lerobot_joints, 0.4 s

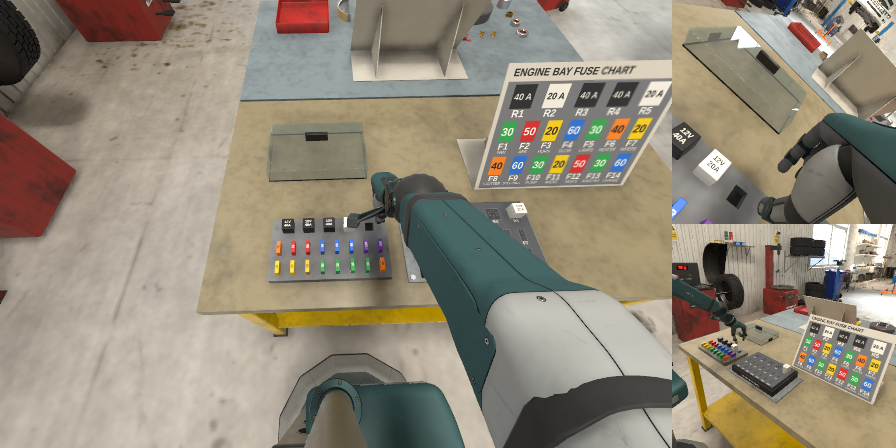R joints -90 14 111 18 0, 46 543 100, 0 0 -100, 0 100 0, 20, tips 15 23 124, 15 71 125, 7 43 74. Torso joints 480. Base. Head 88 62. Camera -58 237 613, 2 47 -88, 100 -4 0
{"j1.pos": -89.9, "j2.pos": 14.1, "j3.pos": 111.3, "j4.pos": 17.6, "j5.pos": -0.2, "grip.pos": 20, "thumb_x.pos": 14.7, "thumb_y.pos": 22.7, "thumb_z.pos": 124.1, "index_x.pos": 14.8, "index_y.pos": 71.1, "index_z.pos": 125.0, "middle_x.pos": 6.7, "middle_y.pos": 43.5, "middle_z.pos": 74.1, "t1.pos": 480.0, "forward.pos": 0.0, "left.pos": 0.0, "turn_left.pos": 0.0, "pan.pos": 88.0, "tilt.pos": 62.0}

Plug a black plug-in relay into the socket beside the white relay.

{"j1.pos": -89.8, "j2.pos": 14.1, "j3.pos": 111.3, "j4.pos": 17.6, "j5.pos": -0.3, "grip.pos": 21, "thumb_x.pos": 14.1, "thumb_y.pos": 23.1, "thumb_z.pos": 124.1, "index_x.pos": 14.8, "index_y.pos": 70.3, "index_z.pos": 125.3, "middle_x.pos": 6.6, "middle_y.pos": 43.6, "middle_z.pos": 74.3, "t1.pos": 480.0, "forward.pos": -86.2, "left.pos": 0.0, "turn_left.pos": 0.0, "pan.pos": 88.0, "tilt.pos": 62.0}
